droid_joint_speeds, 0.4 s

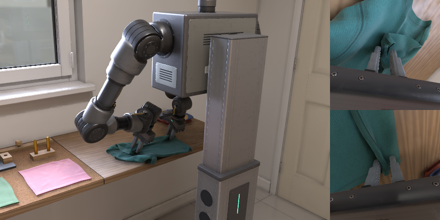R joints 68 13 -125 108 -63 -58 102, 406 -145 28, 43 -3 -90, 90 -7 43, 21. L joints 27 22 -91 112 30 -97 166, 359 95 34, 39 12 -91, 88 26 40, 21. Torso joints 856. Base. Camera -886 908 697, 75 -59 -31, -61 -79 3

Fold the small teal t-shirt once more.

[0.08, 0.11, 0.11, -0.05, 0.12, 0.50, -0.29, 0.72, -0.09, 0.02, 0.10, 0.04, 0.00, 0.05, -0.18, 0.73, 0.000, 0.000, 0.000, 0.000]
